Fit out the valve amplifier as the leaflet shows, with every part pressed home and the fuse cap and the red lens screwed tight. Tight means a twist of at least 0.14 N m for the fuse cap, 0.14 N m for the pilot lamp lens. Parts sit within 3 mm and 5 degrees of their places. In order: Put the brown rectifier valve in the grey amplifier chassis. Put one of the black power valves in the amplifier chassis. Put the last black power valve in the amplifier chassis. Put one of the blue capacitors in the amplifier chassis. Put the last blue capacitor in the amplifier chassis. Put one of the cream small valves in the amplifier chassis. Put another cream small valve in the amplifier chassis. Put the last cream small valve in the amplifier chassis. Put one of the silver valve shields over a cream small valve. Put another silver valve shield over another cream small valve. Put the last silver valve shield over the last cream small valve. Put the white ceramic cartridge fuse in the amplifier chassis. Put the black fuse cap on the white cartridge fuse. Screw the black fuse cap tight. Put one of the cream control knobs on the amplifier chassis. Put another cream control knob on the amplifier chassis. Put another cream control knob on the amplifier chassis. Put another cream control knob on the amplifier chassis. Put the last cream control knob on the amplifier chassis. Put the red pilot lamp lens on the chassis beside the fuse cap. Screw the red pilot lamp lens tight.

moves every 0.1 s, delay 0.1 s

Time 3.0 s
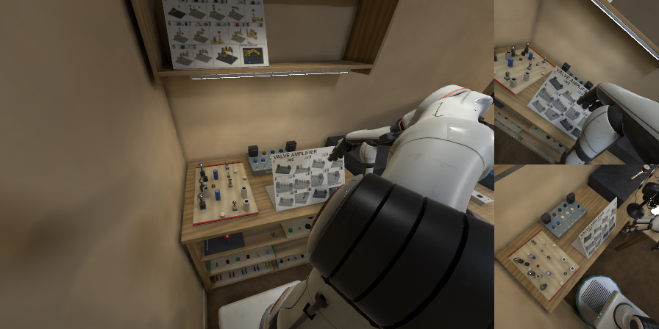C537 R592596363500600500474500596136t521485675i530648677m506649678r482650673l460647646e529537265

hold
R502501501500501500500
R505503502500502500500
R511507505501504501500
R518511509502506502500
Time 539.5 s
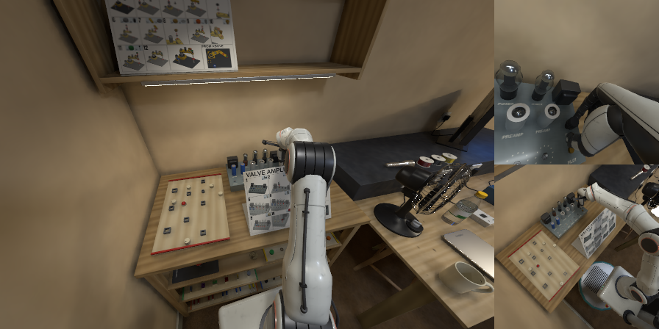C538 R552658456501600500543500590016t521540677i522593678m509562605r486557594l470555585e533559326

R499499498500518499500
R499499497500510499500i500491498
Ri500492498
R500499498499501500500i500493498
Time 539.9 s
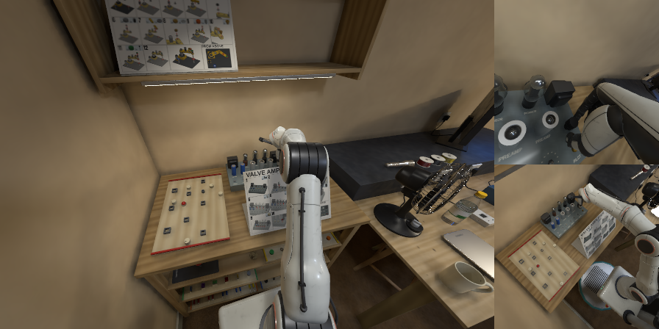C538 R552658456501600500560499580015t521540677i522592677m509561605r486557594l470555585e530561328

R500499498i500493499
hold
Rt500504500i500499500
Rt500505500i500502500
R500500499t500505500i500502500
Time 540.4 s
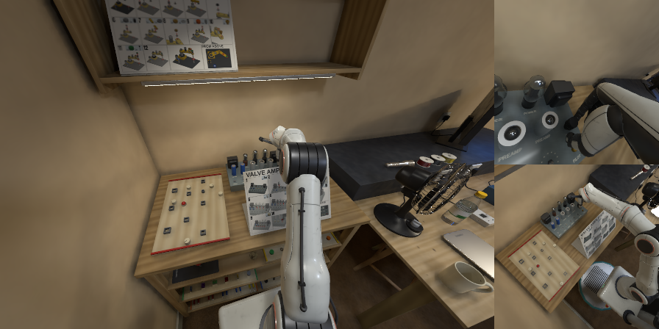C538 R552658456501600499560500580015t521541677i521592678m509561605r486557594l470555585e530561328

Rt500504500
Rt500504500i500501500
Rt500504500
Rt500504500
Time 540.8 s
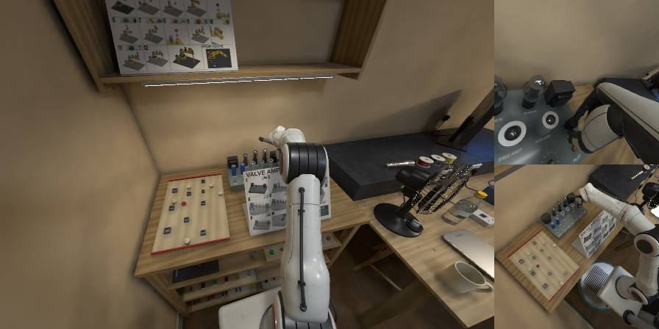C538 R552658456501600499560500580010t521546677i522593678m509562605r486557594l470555585e530561329

Rt500504500
Rt500504500
Rt500502499i500497499r500500499
Rt500504498i500495499m500500496r500500496l500501497
Rm500499495l501500496
Rr500500496l501500496
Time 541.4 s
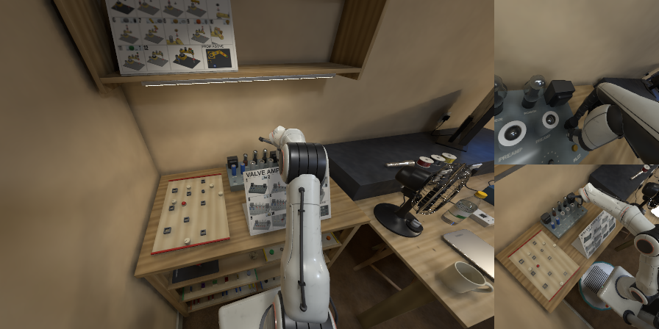C538 R552658456501600499560500580006t521550676i522593678m509562604r486557593l470555584e530561329

Rm500500495r500500496l500501496
Rm500500495r500500496l500500496
Ri501496499r500501496l500501497
Rt501505499m500501496r500501497l500501497
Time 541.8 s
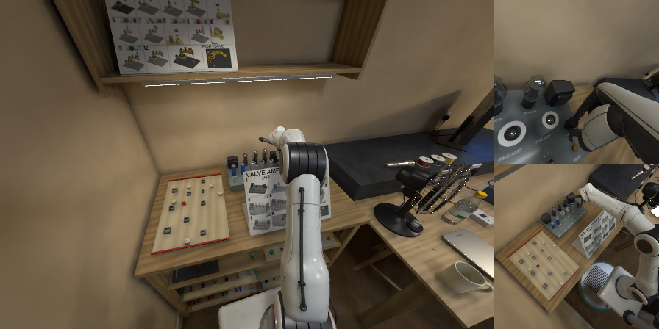C538 R552659456501600499560500580005t521550676i522592678m509561599r486557588l470556579e530561329

Rr500501497
Rm500501497r500501497l500501498
Ri500495499m500501497r500502498l500501498
Rt500506498r499502498
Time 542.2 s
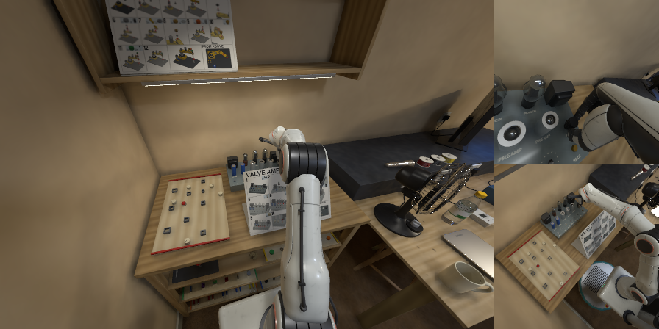C538 R552659456501600499560500580006t522550676i522592677m510562593r486558583l470557575e530561329

Rr499502498l500501499
Rm500501499l500501499
Rm500501498r500501498
Ri501494499
Rr500501499l501500499
Rt501507498
Rr500501499
Ri501493498
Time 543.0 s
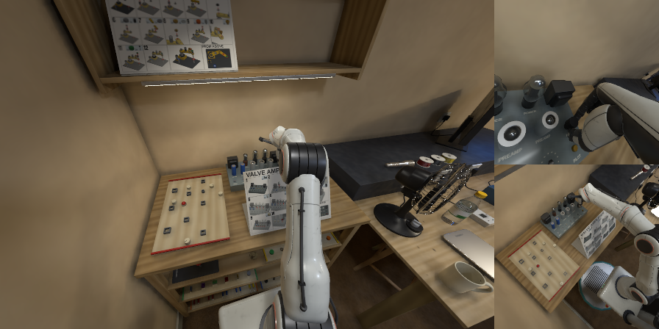C538 R552659456501600499560500580006t521551676i522591677m510564589r486561580l469559572e530561329

Rt501508498
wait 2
R500498499500502500500
R500498498500509500500i501492498
R500499498500515500500t501509497
R500499498500518500500t501510497i501491498
R500498498500519500500
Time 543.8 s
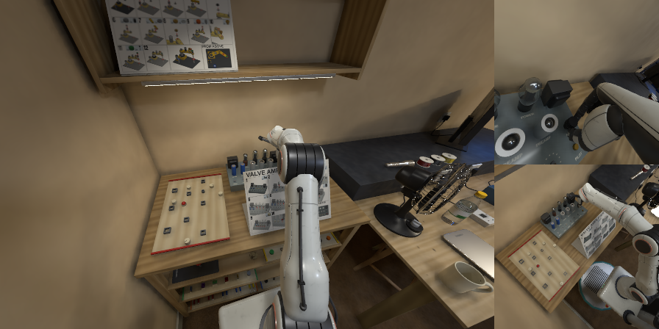C538 R552658456501600499567500574005t521551676i522591677m510564589r486561580l469559572e529562330

R500498499500518499500
R500498499499516499500
R500499499499515499500t502510497
R500499499500516500500
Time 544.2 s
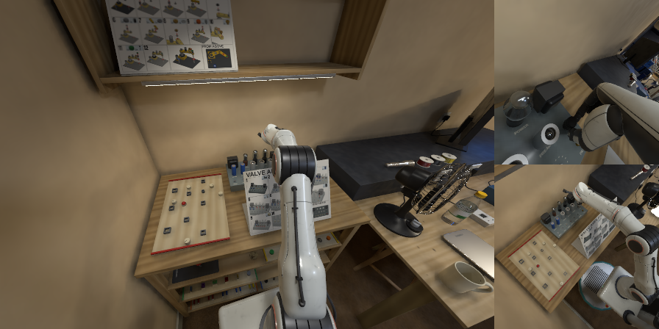C538 R552659455500600499586500551003t521552676i522588677m510564589r486561580l469559572e526567334

R500499499500515500500
R500499500499509499500
Rt503510497i500496499
R501498500500501500500
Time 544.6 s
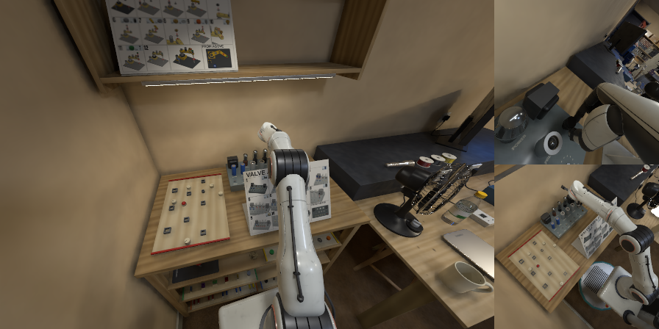C538 R552659455500600499595500533001t520552675i522586676m510564589r486561580l469559572e525572338

hold
hold
R500499499t503508498i500497499
Rt501503500i500499500
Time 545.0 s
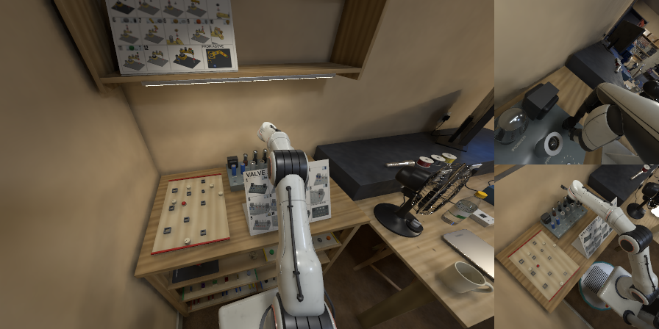C538 R553659454500600499595500532001t520553675i522586676m510564589r486561580l469559572e526572338

Rt500499500i500501500
Rt500498500i500501500
Rt500498500i500502500
Rt500498500i500503500
Rt500496500i500503500
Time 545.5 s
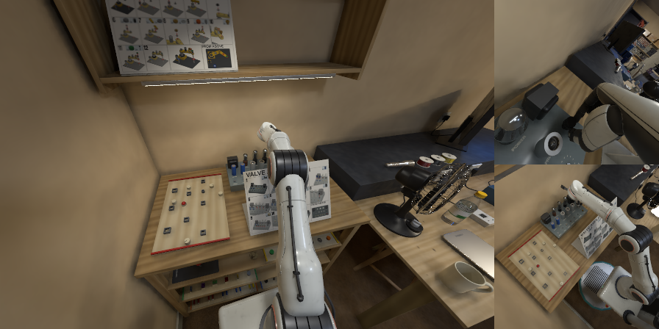C538 R552659455500600499595500532004t520551676i522587677m510564589r486561580l469559572e525572338

Ri500501500
Rt501495500m500500503r500499502l500499502
Rt501494501i499501501m500497506r500496505l500498505
Rt501494501i499502501m499498511r500497509l500498504
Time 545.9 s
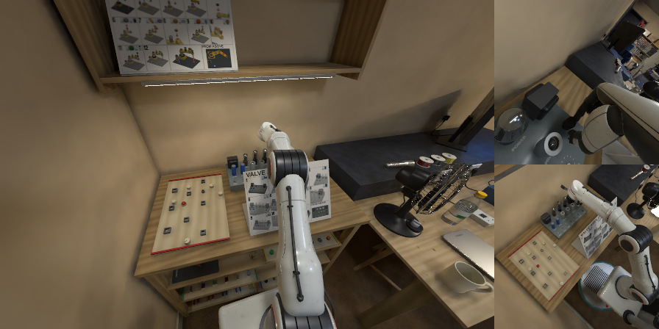C538 R552659455500600499595500532009t520546676i522590677m510564590r486561580l469559573e525572338

Rm499500507r500500506l501498507
Ri500501500m500500504r500500504l501500505
Rt501499500m500500503r500500503l500500504
Rt501499500m500500503l500500502
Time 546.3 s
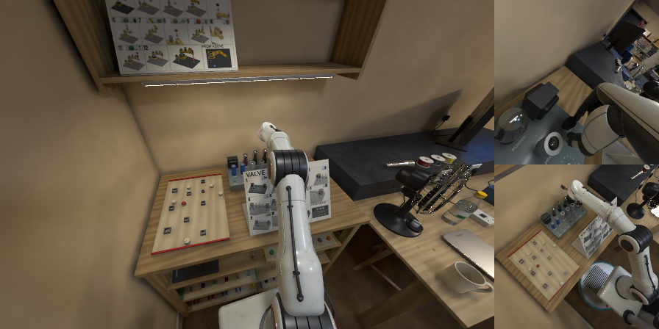C538 R552659455500600499595500532015t521541677i522593678m509562599r486559588l469556580e525572338

Rm500500503r500500503l500500502
Rm500500503r500500503l501500502
Rm500500503
Rm499501503r500499502l501499501
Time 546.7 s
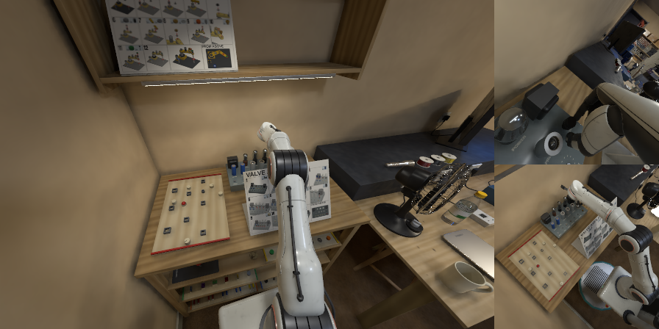C538 R552659455500600499595500532016t521540677i522593678m509561604r486558593l470557584e525572338

hold
Rl500499501
R499499500500494500500
R498499500500487500500
R498498500500484500500
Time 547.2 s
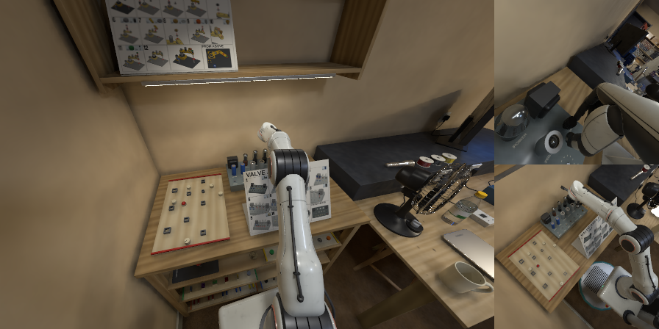C538 R552659455500600499594500535016t521540677i522593678m509562605r486557594l470555585e525571338

R498498500501484500500
R498499500501484500500
R498499499501483501500
R497498499501483501500
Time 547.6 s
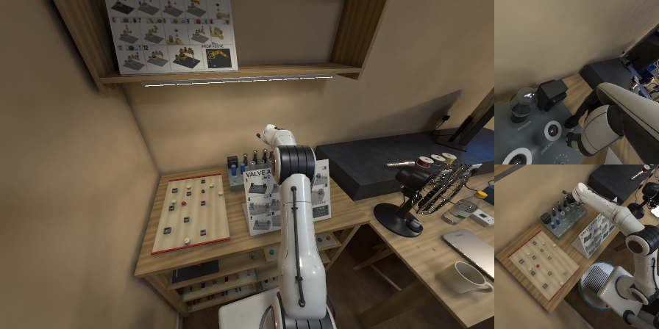C538 R551659456501600498581500559017t521540677i522595678m509562605r486557594l470555585e526566334

R497498499501488501500
Ri500497500
R500499499500500500500i500495500
hold
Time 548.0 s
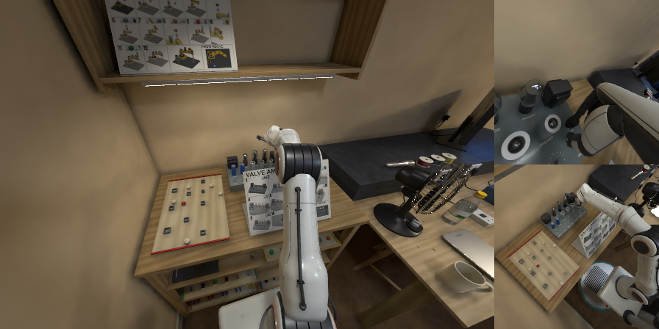C538 R550659456501600499571500570018t521540677i521597679m509562605r486557594l470555585e528563330

Ri500494499
Ri501493499
hold
R499499499500501500500i501493498
R498499499500506500500i501492498
R498500498500514500500
R498499498500519500500
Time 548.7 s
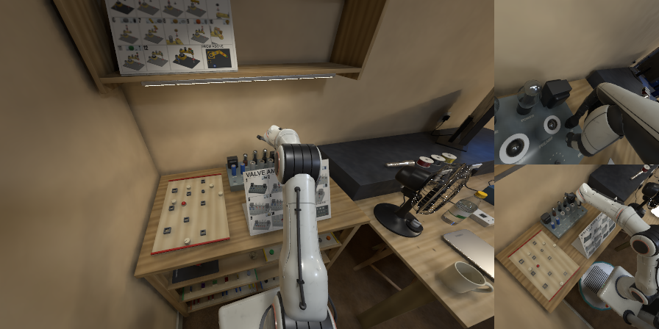C538 R551659456501600499574500567017t521540677i521595678m509562605r486557594l470555585e527563331

R498499498500520500500i500492498
R499500498500519500500
R499500498499519500500
R498499499499514500500
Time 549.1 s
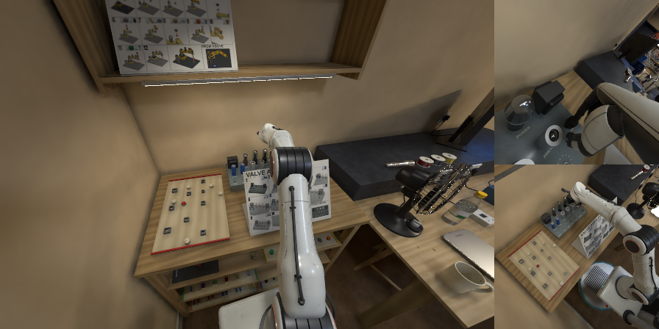C538 R551659455500600499588500547017t521540677i521593678m509562605r486557594l470555585e525569336

hold
hold
Rt500501500i500497500
Rt500505500i500501500
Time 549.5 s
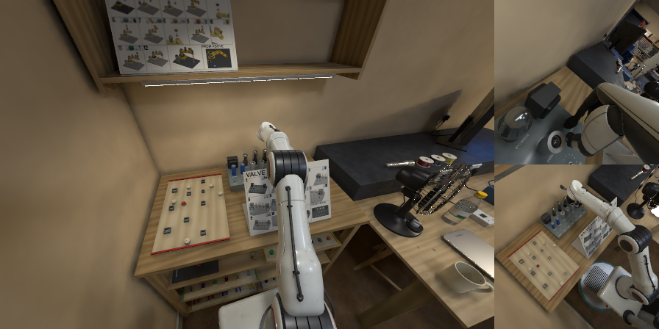C538 R551659455500600499595501533016t521540677i521592678m509562605r486557594l470555585e524573339

Ri500501500
R500500499t500505500
Rt500505500
Ri500501500
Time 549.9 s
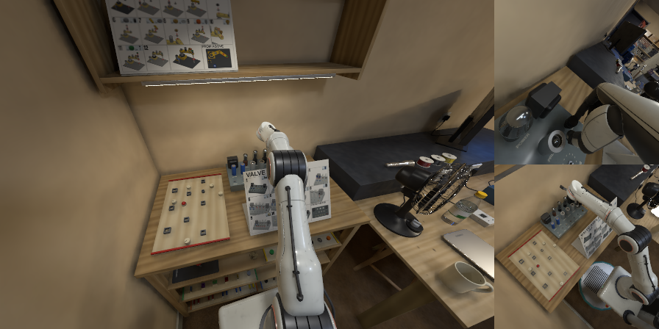C538 R551659456500600498595501533011t522545677i521594678m509562606r486557594l470555585e524573339

Rt500504500
Rt500504500
Rt500504500m500499500
Rt500504500
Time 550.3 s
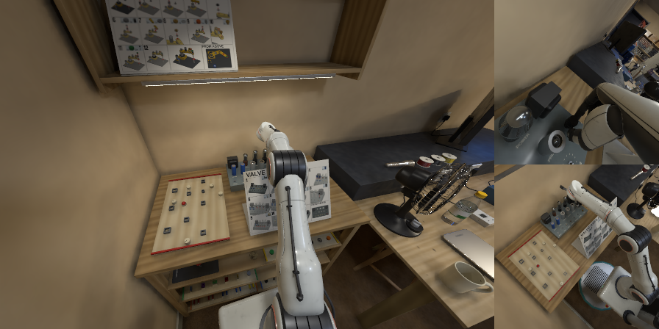C538 R551659455500600498595501533007t522551677i522594678m509562606r486557594l470555585e524573339

Rt499504500
Rt500501499i500498500
Rt500504498i500495499m500500496r500501497l501501497
Rm500499495r500500496l501501496
Rr500500496
Rt500504499i500496499m500500495r500500496l500500496
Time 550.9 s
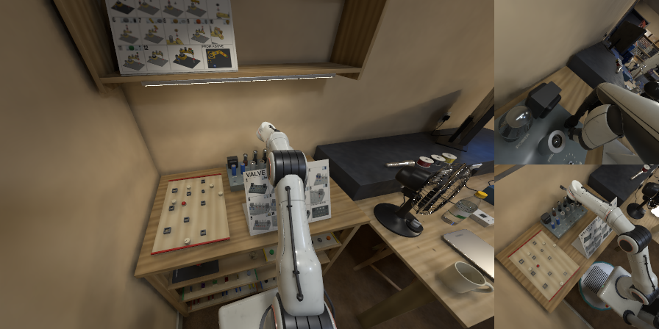C538 R551659455500600498595501533004t521553676i522593678m509562604r486557592l470556583e524573339

Rm500500495r500500496
Rt500505499r500500496l500501497
Ri501496499m500500496r499501496l500501497
Ri501495499
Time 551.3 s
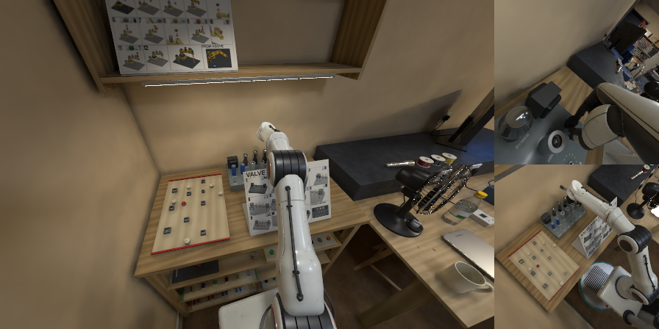C538 R551659455500600498595501533003t521553676i522593678m509561597r486557586l470557578e524573339

Rm500501497r500501497l500501498
Rt501505498m500501497r500502498l500501498
Rt501506498m500501497r500502498
Rm500501498r499502498
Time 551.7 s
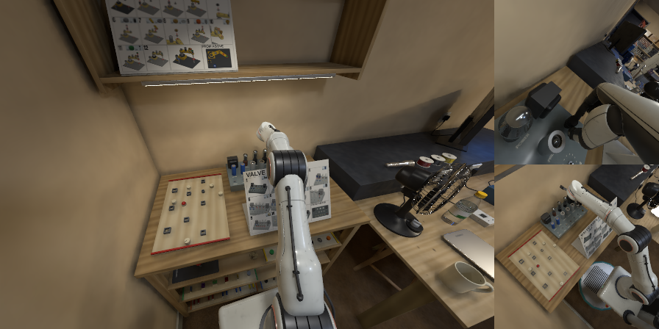C538 R551659455500600498595501533003t521553676i522593678m509562593r486558583l469558575e524573339

Ri501494499l501501499
Rm500501499r500501498
Rl500501499
Rt501507498m500501498l500500499
hold
Ri501493498r499501499
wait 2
R500498499t501508498
R500498499500501500500i501493498
